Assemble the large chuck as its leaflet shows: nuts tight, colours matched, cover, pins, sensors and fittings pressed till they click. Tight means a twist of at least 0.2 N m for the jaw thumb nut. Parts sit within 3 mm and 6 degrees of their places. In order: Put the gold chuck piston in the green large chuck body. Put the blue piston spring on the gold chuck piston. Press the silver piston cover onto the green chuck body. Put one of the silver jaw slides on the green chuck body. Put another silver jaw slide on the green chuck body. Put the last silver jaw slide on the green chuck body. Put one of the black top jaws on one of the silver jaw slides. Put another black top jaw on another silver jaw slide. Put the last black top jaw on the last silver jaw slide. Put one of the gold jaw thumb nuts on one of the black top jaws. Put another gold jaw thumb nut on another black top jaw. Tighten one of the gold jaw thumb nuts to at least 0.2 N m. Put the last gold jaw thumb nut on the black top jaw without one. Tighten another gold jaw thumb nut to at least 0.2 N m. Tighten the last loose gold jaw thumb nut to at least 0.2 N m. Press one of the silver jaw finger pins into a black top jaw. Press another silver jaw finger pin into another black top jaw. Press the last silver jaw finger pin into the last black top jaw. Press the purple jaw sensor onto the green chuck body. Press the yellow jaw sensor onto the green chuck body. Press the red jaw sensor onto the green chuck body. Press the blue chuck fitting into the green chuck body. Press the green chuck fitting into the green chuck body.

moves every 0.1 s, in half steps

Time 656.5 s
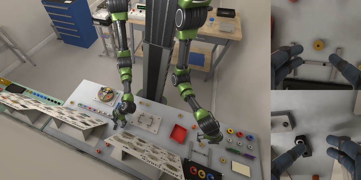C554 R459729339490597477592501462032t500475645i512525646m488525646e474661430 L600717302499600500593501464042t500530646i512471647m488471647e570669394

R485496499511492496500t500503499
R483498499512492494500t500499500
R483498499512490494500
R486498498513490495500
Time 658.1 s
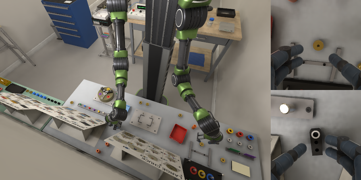C554 R451730337500600500598500478030t500476645i512523646m488523646e470651417 L600717302499600500593501464042t500530646i512471647m488471647e570669394

R498514504
R498510504
R500508504
R501504503
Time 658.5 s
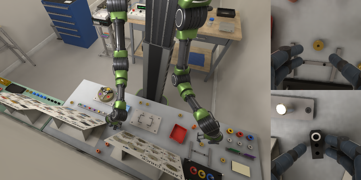C554 R450732337500600500598500478030t500476645i512523646m488523646e469651416 L600717302499600500593501464042t500530646i512471647m488471647e570669394

R501504503
hold
R499502502
R499502502
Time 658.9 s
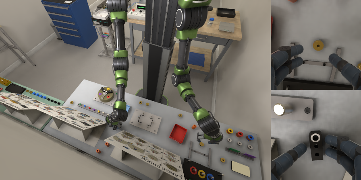C554 R451733337500600500598500478030t500476645i512523646m488523646e470650416 L600717302499600500593501464042t500530646i512471647m488471647e570669394

hold
hold
Rt500500501
hold
R499498502i500500501
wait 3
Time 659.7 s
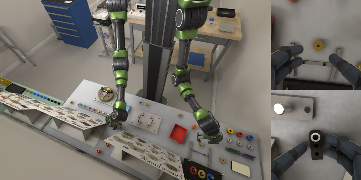C554 R451733336500600500598500478029t500476646i512523647m488523646e470650415 L600717302499600500593501464042t500530646i512471647m488471647e570669394

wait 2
R500502504t500502500i500497500m500498501
Rt500504499i500497499m500498500
Rt500509497i500493498m500495499
Rt500513496i500490497m500491497
Rt500511496
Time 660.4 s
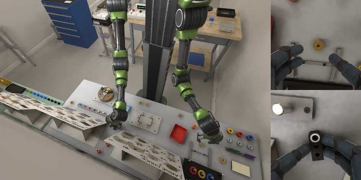C554 R451733336500600500598500478016t500484644i512517645m488518645e470650415 L600717302499600500593501464042t500530646i512471647m488471647e570669394

R498500504i500493498m500494498
Rt500507498i500492498m500494499
hold
Rm500494498
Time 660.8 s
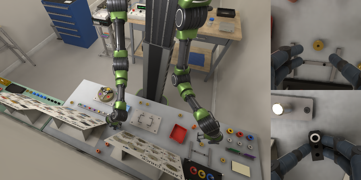C554 R451733336500600499598500478016t500484644i512517646m488518646e470650415 L600717303499600500593501464042t500530646i512471647m488471647e570669394

Rt500508498m500493498
hold
hold
R498496504
R498492504
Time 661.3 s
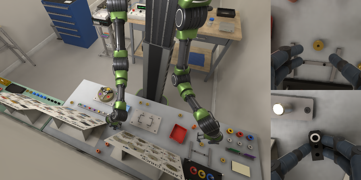C554 R451733337500600500598500478015t500484644i512517646m488517646e469650415 L600717302499600500593501464042t500530646i512471647m488471647e570669394

R498488504
R501484503
R502482505t500509496i500491497
R503476508
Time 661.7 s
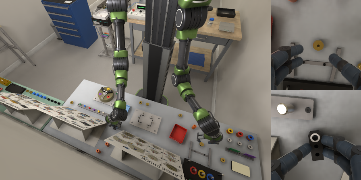C554 R451731337500600499598500478015t500485644i512517646m488517646e470651416 L600717302499600500593501464042t500530646i512471647m488471647e570669394

R504474511
R504472511
R504472511
R503470512
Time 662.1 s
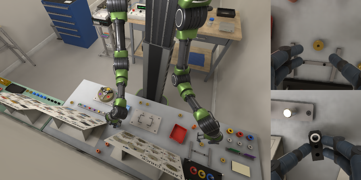C554 R451727338500600499598500478015t500485644i512517646m488518646e470653419 L600717302499600500593501464042t500530646i512471647m488471647e570669394

R498466528500502500500
R491462542500506500500
R486460558500508500500
R481458562500508500500
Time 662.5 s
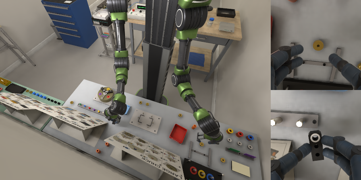C554 R450720344500600499597500475015t500485644i512517646m488518646e470658426 L600717302499600500593501464042t500530646i512471647m488471647e570669394

R482458565500508500500
R482460567500508500500
R473466576500510500500
R460474583502510501500
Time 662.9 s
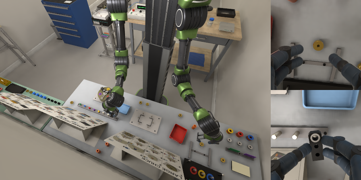C554 R446714356500600499595500470015t500485644i512517646m488518646e469664436 L600717302499600500593501464042t500530646i512471647m488471647e570669394

R450482591503512499500
R445484596501512498500
R445484598500512500500
R446482598500510500500
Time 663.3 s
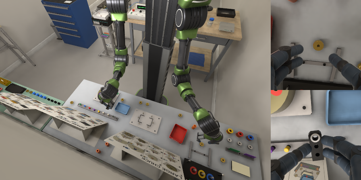C554 R437712371500600499593499464015t500485644i512517646m488518646e467668448 L600717302499600500593501464042t500530646i512471647m488471647e570669394

R447482597502510501500
R448484595502512501500
R454490582
R462498570
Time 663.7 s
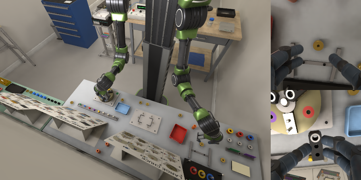C554 R429709386500600499591500459015t500485644i512517646m488518646e466671460 L600717302499600500593501464042t500530646i512471647m488471647e570669394

R467502560
R471504557500500500500
R471506557
R472506553
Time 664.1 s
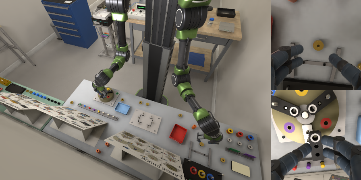C554 R424710395500600499591499459015t500485644i512517646m488518646e467672467 L600717302499600500593501464042t500530646i512471647m488471647e570669394

R480506537
R490506522
R497504507
hold
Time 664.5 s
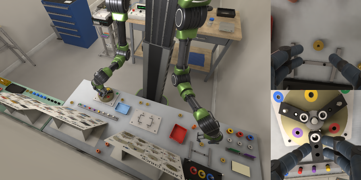C554 R422711398500600499591499459015t500485644i512517646m488518646e468673470 L600717303499600500593501464042t500530646i512471647m488471647e570669394

hold
R501500503
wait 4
R499500502
R499502502
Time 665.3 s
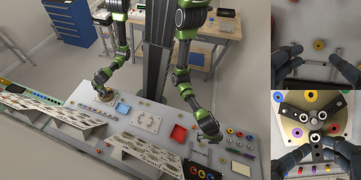C554 R422711398500600499591500459015t500485644i512517646m488518646e468673470 L600717302499600500593501464042t500530646i512471647m488471647e570669394

R499504502
R499504502
R498506504
R500506504
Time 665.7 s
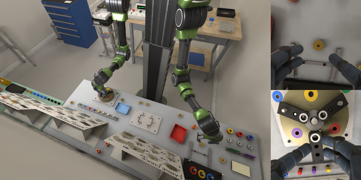C554 R422712398500600499591500459015t500485644i512517646m488518646e468673470 L600717302499600500593501464042t500530646i512471647m488471647e570669394

R500506504
R501504503
R499504502
R499506502
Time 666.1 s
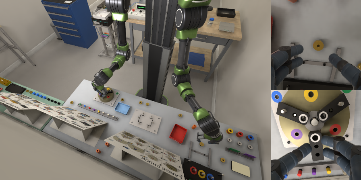C554 R422713398500600500591500459015t500485644i512517646m488518646e468673471 L600717302499600500593501464042t500530646i512471647m488471647e570669394

R499506502
R499506502
R499506502
hold
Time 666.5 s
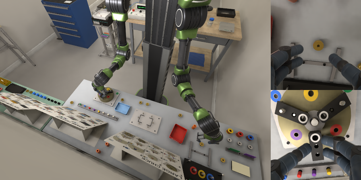C554 R422714398500600499591500459015t500485644i512517646m488518646e468673471 L600717302499600500593501464042t500530646i512471647m488471647e570669394

R501504503
R501504503
R501506503
R499506502
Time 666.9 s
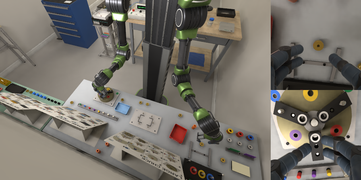C554 R422715398500600499591500459015t500485644i512517646m488518646e469673471 L600717302499600500593501464042t500530646i512471647m488471647e570669394

R499506502
R499506502
R499506502
R501506503t500508498m500492498
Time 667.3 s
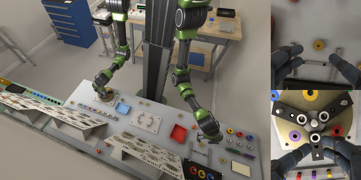C554 R422717398500600499591500459015t500485644i512517646m488518646e469673471 L600717302499600500593501464042t500530646i512471647m488471647e570669394

R501506503
R499506502
R499504502
R499504502
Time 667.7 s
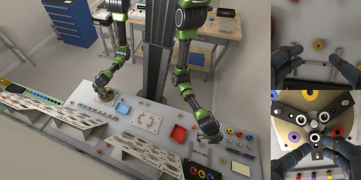C554 R422718398500600499591500459015t500484645i512516646m488517646e469673471 L600717302499600500593501464042t500530646i512471647m488471647e570669394

R499504502
R499506502
R499506502
R499506502
hold
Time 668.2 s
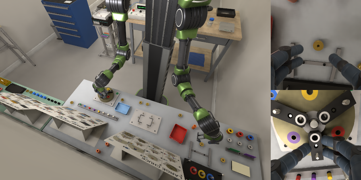C554 R422718398500600499591500459015t500484645i512516646m488517646e469673471 L600717303499600500593501464042t500530646i512471647m488471647e570669394

R499498502
hold
hold
hold
hold
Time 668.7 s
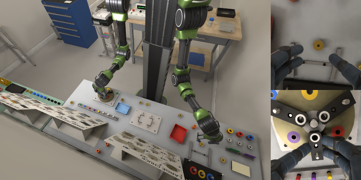C554 R422718398500600499591500459015t500484645i512516646m488517646e469673471 L600717302499600500593501464042t500530646i512471647m488471647e570669394

hold
Rt500505498i500496499m500497499
R501498503t500501500i500499500m500499500
Rt500498500i500501500m500501500
Rt500497500i500503500m500503500
R498494504t500496500i500504500m500504500
R498488504t500493500i500506500m500506500
R499480502
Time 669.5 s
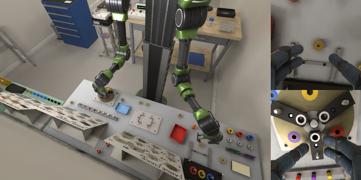C554 R422717398500600499591500459025t500479645i512521646m488521646e469673471 L600717302499600500593501464042t500530646i512471647m488471647e570669394

R501472503i500504500
R501468503t500498500
R501466503m500501500
R499466502
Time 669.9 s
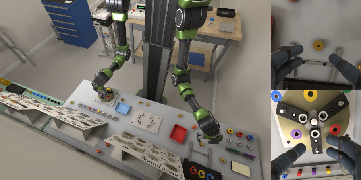C554 R422713398500600499591500459033t500475645i512525646m488524646e468673471 L600717302499600500593501464042t500530646i512471647m488471647e570669394

R499468502
R499478502
R499488502
hold
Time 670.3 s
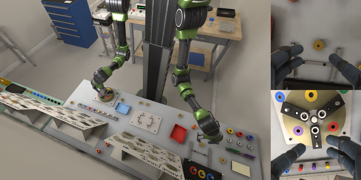C554 R422709398500600499591500459033t500475645i512525646m488525646e468673470 L600717302499600500593501464042t500530646i512471647m488471647e570669394

hold
R461502503t500498500i500501500m500501500
R421504502
R389506505500498500500
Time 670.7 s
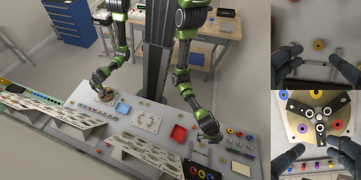C554 R417709398500600499591500459035t500473645i512525646m488525646e467672468 L600717303499600500593501464042t500530646i512471647m488471647e570669394

R380506505
R378506506
R379508507
R387510504501498503500
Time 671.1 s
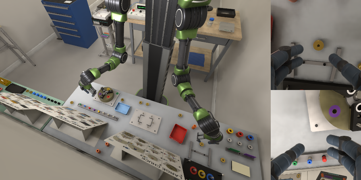C554 R397710398501600500591499459036t500473645i512526646m488526646e460671461 L600717302499600500593501464042t500530646i512471647m488471647e570669394

R395514501
R400516496
R402518496
R403518494499498502500
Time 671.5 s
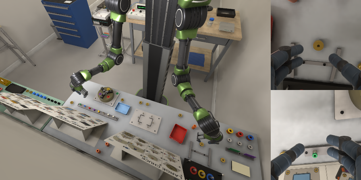C554 R380713397500600500592500460036t500473645i512526646m488526646e452668455 L600717303499600500593501464042t500530646i512471647m488471647e570669394

R405520495
R405520495
R409518496
R419516493
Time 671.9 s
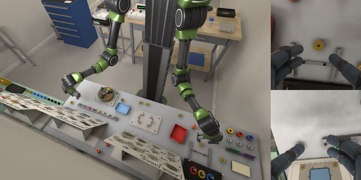C554 R364717396500600500592500461036t500473645i512526646m488526646e442664449 L600717303499600500593501464042t500530646i512471647m488471647e570669394

R434516490
R443516490
R452516490
R467510495
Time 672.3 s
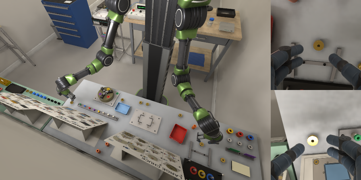C554 R354720394500600500592500461036t500473645i512526646m488526646e434659445 L600717303499600500593501464042t500530646i512471647m488471647e570669394

hold
hold
hold
hold
R502500501
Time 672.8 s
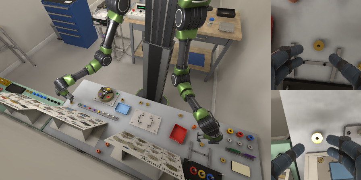C554 R351720394500600500592500461036t500473645i512526646m488526646e433658444 L600717303499600500593501464042t500530646i512471647m488471647e570669394

Lt500496500i500504500m500504500
L502504501t500496499i500502499m500503499
L502508501t500497500i500503500m500503500
L502512501t500497499i500502499m500503499
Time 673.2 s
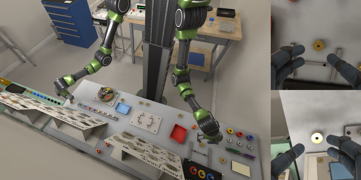C554 R351720394500600500592500461036t500473645i512526646m488526646e433658444 L600718302499600500593501464035t500527645i512474646m488474646e570669394

L503512499t500493498i500505499m500505499
L503512499t500499500i500501500m500501500
L503512499t500502501m500499501
L503514499i500498501
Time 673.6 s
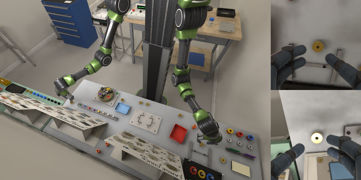C554 R351720394500600500592500461036t500473645i512526646m488526646e433658444 L600720302499600500593501464032t500525645i512476646m488476646e570669394

L502514501
L502514501
L502514501
L503514499
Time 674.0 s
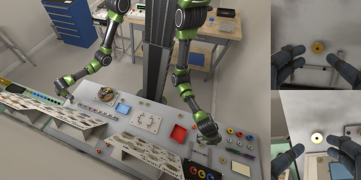C554 R351720394500600500592500461036t500473645i512526646m488526646e433658444 L601722302499600500593501464034t500526645i512475646m488476647e570669393

L503514499
L503512499
L502514501
L502514501
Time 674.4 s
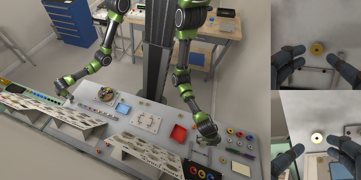C554 R351720394500600500592500461036t500473645i512526646m488526646e433658444 L601725301499600500593501464034t500526645i512475646m488476647e570669393

L503514499
L503512499
L503512499
L502512501
